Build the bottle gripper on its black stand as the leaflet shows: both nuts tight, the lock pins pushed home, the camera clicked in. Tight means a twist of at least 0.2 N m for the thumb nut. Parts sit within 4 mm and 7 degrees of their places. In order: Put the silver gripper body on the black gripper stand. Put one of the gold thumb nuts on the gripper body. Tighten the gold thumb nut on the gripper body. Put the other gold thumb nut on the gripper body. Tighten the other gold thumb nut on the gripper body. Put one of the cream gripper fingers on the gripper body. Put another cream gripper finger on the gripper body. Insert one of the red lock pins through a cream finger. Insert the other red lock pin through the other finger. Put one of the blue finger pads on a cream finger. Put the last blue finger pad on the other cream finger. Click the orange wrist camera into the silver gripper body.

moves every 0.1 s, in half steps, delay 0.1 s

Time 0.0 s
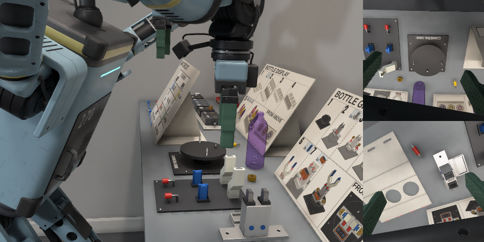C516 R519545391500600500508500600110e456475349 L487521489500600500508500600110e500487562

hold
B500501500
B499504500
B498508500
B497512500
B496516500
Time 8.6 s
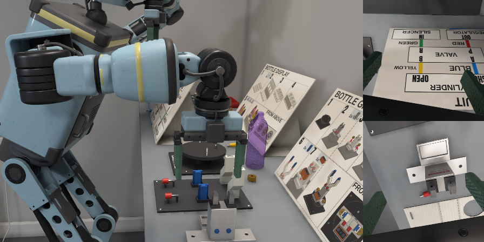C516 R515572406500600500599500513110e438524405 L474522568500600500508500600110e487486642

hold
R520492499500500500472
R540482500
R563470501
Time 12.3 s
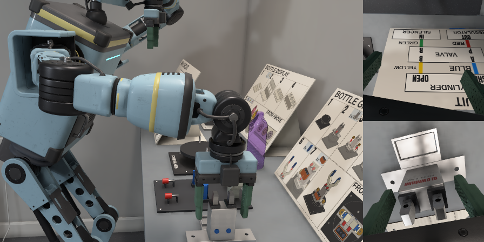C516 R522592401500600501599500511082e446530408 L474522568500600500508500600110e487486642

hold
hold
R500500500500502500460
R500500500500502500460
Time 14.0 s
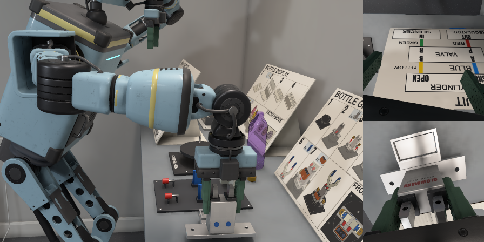C516 R521585402500600500599500514052e444528407 L474522568500600500508500600110e487486642

R462430559496466499500
R457440578496460499500e464480487
R457450591496454501500
R461460598497452501500
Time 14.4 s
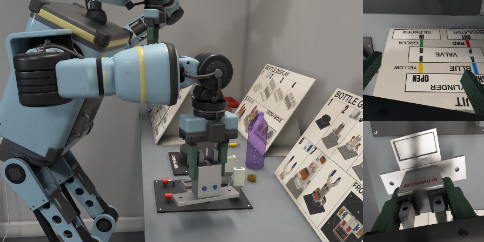C516 R513574415501600497593500537052e437525404 L474521568500600500508500600110e487486642

R466468607497452501500
R473470611497452501500
R483476613499452502500e534482512
R489480615499452504500
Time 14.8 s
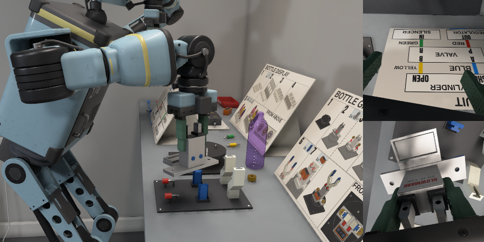C516 R507567437502600495574502567052e437523404 L474521568500600500508500600110e487486642

R498484618499452504500
R506488619501452503500
R513496619503452503500e577484545
R520498617503450503500e579482552
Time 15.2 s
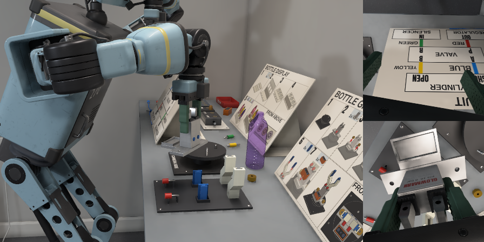C516 R508565466501600496541503591052e454519412 L474522568500600500508500600110e487486642

R527500614503452503500e582486561
R534502612505452504500e580494567
R539506599505454504500e571500568
R540508584504456501500e560502564
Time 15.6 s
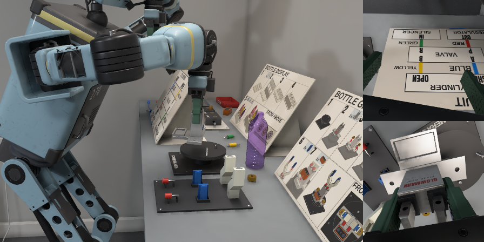C516 R514566487500600499510502599052e467517423 L474521568500600500508500600110e487487641

R528512557503466499500e538504543
R515518529502478501500
R507520511502490501500
R501528503500496500500
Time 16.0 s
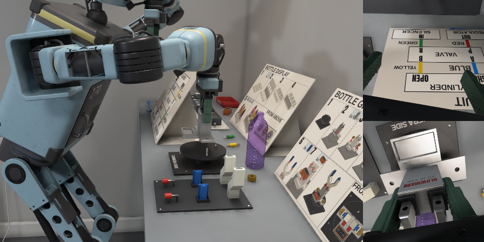C516 R519569497499600500488500599052e477518433 L474522568500600500508500600110e487486642

R500520500
hold
hold
hold
hold
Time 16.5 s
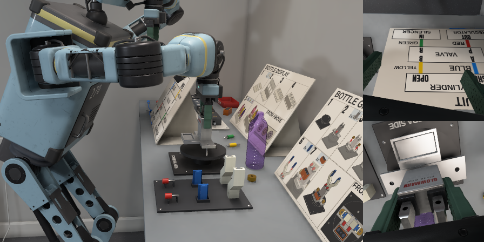C516 R519573497499600500487500599052e477520433 L474521568500600500508500600110e487486642

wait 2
R497498501
R497502501
R500508500
R500510500
R500508500
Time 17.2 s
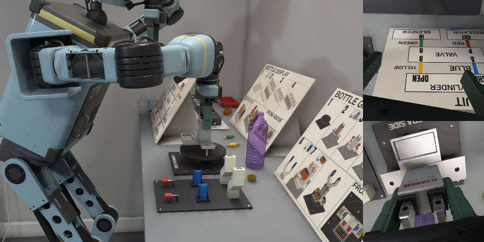C516 R519574497500600500487500599052e477521433 L474521568500600500508500600110e487486642

R498510499500500500500
R498510499
R500510500
R500508500
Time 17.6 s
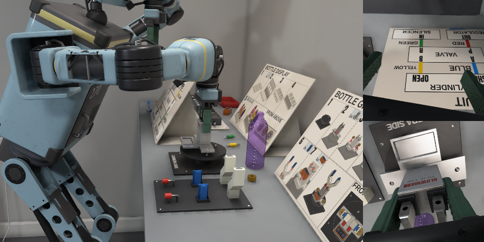C516 R519577497499600500487500599052e477522432 L474522568500600500508500600110e487486642

R500508500
R498508499
R497508501
R499508502
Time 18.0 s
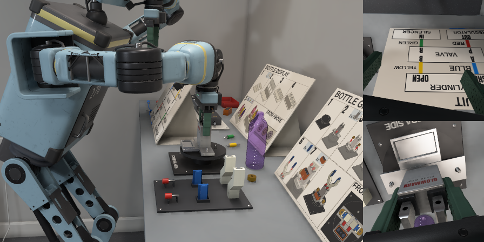C516 R519579497500600500487500599052e477524432 L474522568500600500508500600110e487486642

hold
hold
hold
R500498500500500500500
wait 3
R500500500500500500520
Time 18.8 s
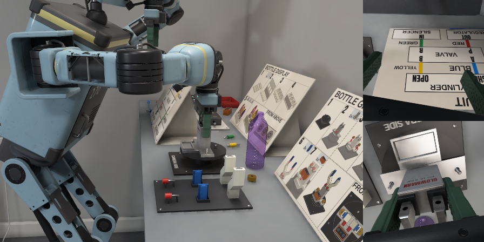C516 R519580498499600500487500599052e477524433 L474522568500600500508500600110e487486642

hold
hold
hold
R500494500
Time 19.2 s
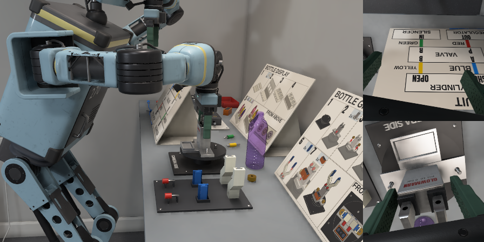C516 R519580498499600500487500599072e477524433 L474521568500600500508500600110e487486642

R499478502
R499460502
R497446501501500498500
R496436499504500495500
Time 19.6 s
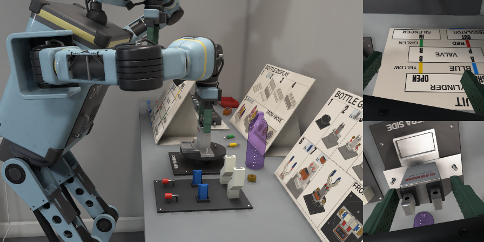C516 R519572498500600500487500599072e477521433 L474522568500600500508500600110e487486642

R491430488506500489500
R490432473507500486500
R492446452504500489500e458478457
R495466432501500498472e457486459
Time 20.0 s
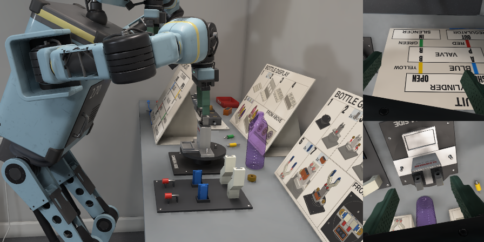C516 R517558492509600504487497599072e471516426 L474522568500600500508500600110e487486642

R498482416497500509500e463496466
R502496416495500515500e471502473
R502502430493500513500
R500498453495500507500
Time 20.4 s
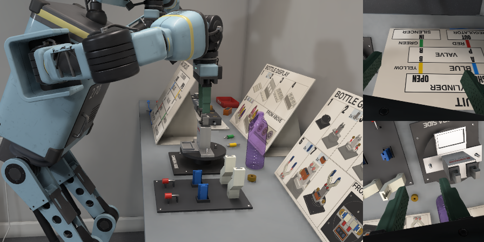C516 R517557475501600501487499599044e464516420 L474522568500600500508500600110e487487642

R499498480
R499502496
hold
hold
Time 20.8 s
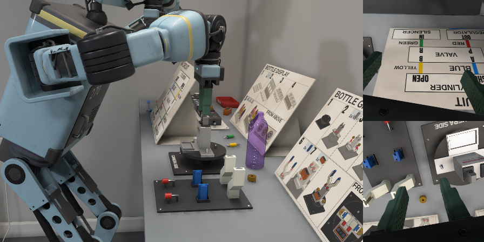C516 R517556473500600501487499599044e463516419 L474521568500600500508500600110e487487642

B501501500
B507506500
B515514500
B522523500
R506502506499500502500 B528528499
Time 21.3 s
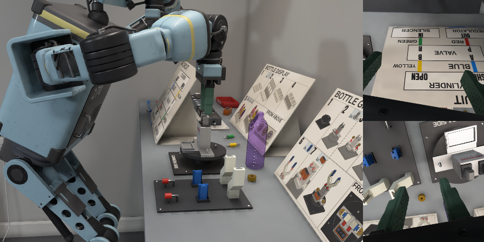C516 R520556476500600501487499599044e469516424 L477521571500600501508499600110e493487646

R502500505 B531530499
B530530500
B527527500
B521521500
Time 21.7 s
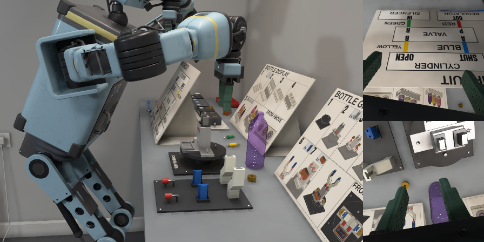C516 R534556487500600501487499599044e480516433 L491522582500600500508500600110e504487655

B513513500
B505504500
hold
hold
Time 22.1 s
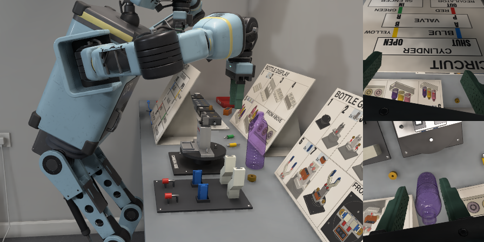C516 R541556493499600500487500599044e487516439 L498522588500600500508500600110e511487661

hold
R503500503
hold
hold
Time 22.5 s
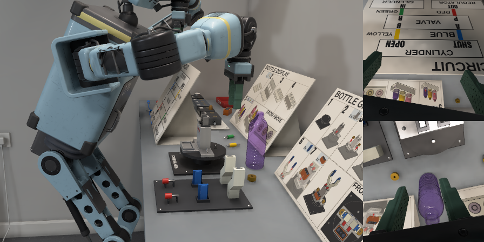C516 R540556492500600501487499599044e486516438 L497522587500600500508500600110e510487661

hold
hold
R501502498
R506516483500496500500
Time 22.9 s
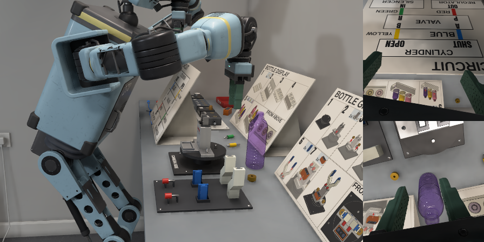C516 R540556492500600501487499599044e486516438 L497521587500600500508500600110e510487661

R511530464502488501500
R518544438503468499500
R528552421503452499500
R537566420500448500500
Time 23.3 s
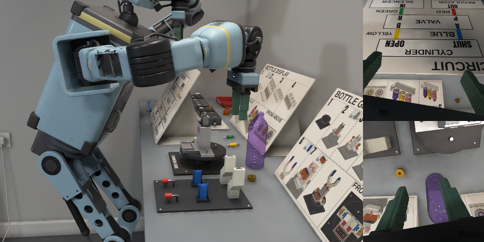C516 R544565480499600502466498594044e482521434 L497521587500600500508500600110e510487661

R543576428498452499500
R539580450496462499500e506524502
R530578470496474499500e511520506
R516564491496486499500
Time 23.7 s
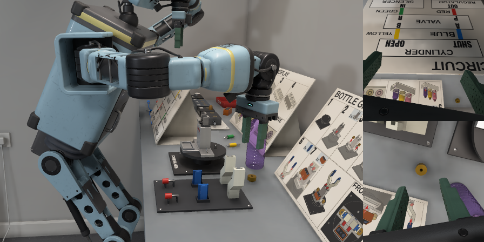C516 R552582468499600500441499581044e483527434 L497522587500600500508500600110e510487661

R506546502
R501526503
hold
hold
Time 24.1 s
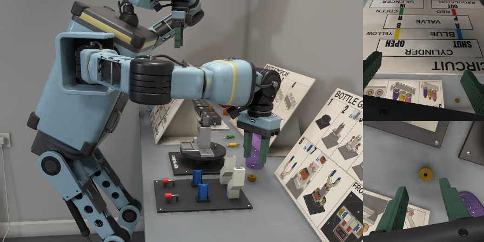C516 R553589468499600499439500579044e483530435 L497521587500600500508500600110e510487661

hold
R500520506
R500540511503502499500
R501548509
R501546504
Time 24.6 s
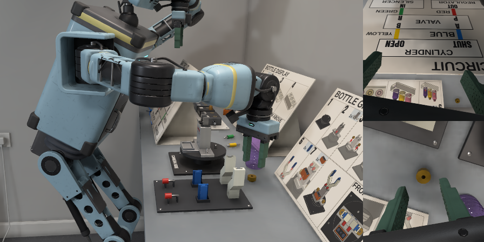C516 R553594470500600500440499580044e484533435 L497522587500600500508500600110e510487661

R499542502
R500536500
R500522500
hold
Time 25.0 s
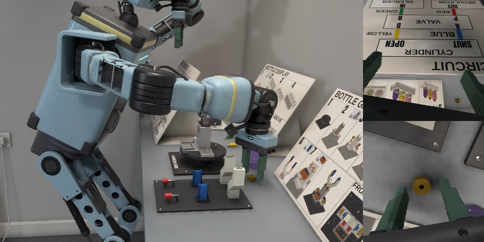C516 R553602470500600500440499580044e484536436 L497521587500600500508500600110e510487661

hold
R500498500500500500460
R500498500500500500460
R500500500500500500460
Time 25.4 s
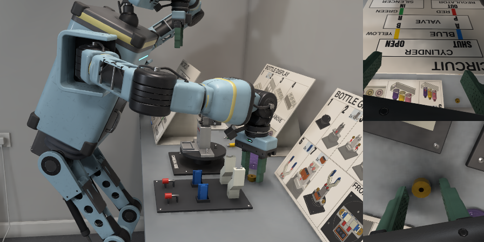C516 R553603470500600500440500580036e484536436 L497521587500600500508500600110e510487661

R500500500500500500471
hold
hold
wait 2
R500484500
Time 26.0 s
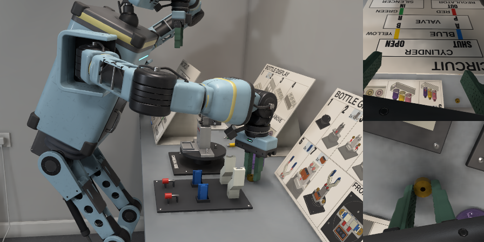C516 R553603470500600500440500580023e484536436 L497521587500600500508500600110e510487661

R498468499
R491462497498500493500e483478488
R478462496496500488500
R460450500494500476500
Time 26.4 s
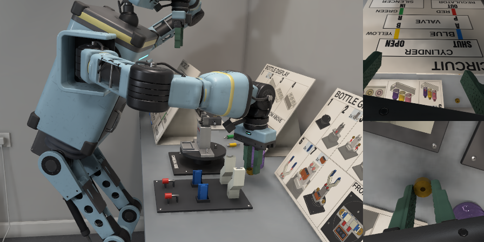C516 R551595470505600499440504580023e480532433 L497521587500600500508500600110e510486661

R442438507492500469500
R436422518492498468500
R437416526492496474500
R444416537492490482500
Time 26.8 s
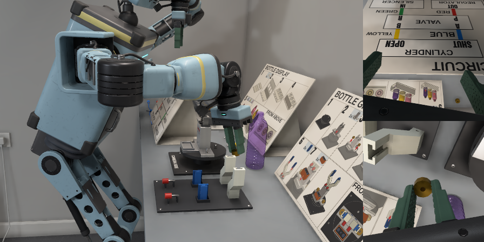C516 R539582472525597494442520579023e468529426 L497521587500600500508500600110e510487661

R447418547491482490500
R450418556491476501500e514464507
R453420566492472510500
R455428577493466519500
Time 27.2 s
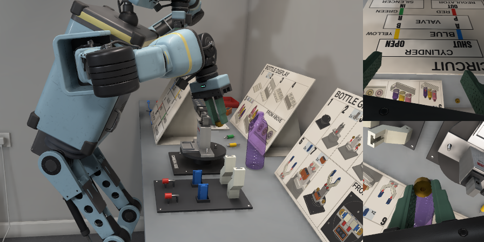C516 R528564483531595492433528568023e465524425 L497522587500600500508500600110e510487661

R461442584497462527500
R469466587499462532500
R475492582502464530500e570478548
R481526570503468527500e556496539
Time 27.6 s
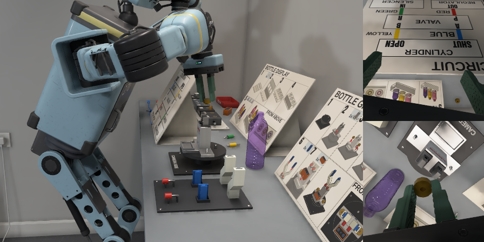C516 R520554503512599497411512544023e482515435 L497521587500600500508500600110e510486661

R489556555505474521500
R493584538503482516500
R496594524503486510500
R498586512
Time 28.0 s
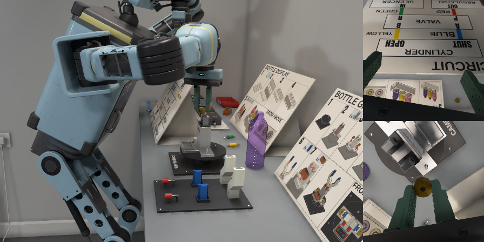C516 R518568511501600499405501531023e489519440 L497521587500600500508500600110e510487661

R499564504
R497546501
R498536499e498510499
R500518500
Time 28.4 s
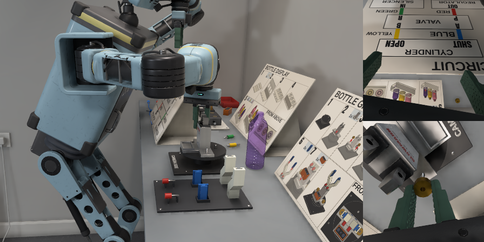C516 R517581512500600500404500529023e490527440 L497521587500600500508500600110e510487661

R500506500
hold
hold
R501498498500498500500
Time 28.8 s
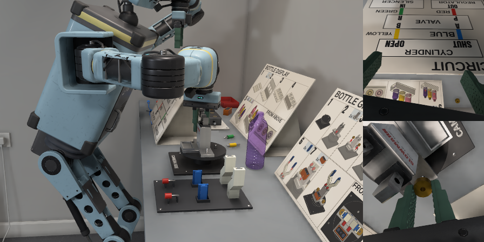C516 R517583512500600500404500529023e490527440 L497522587500600500508500600110e510487661

R500502500
R500506500
R500508500
R500510500
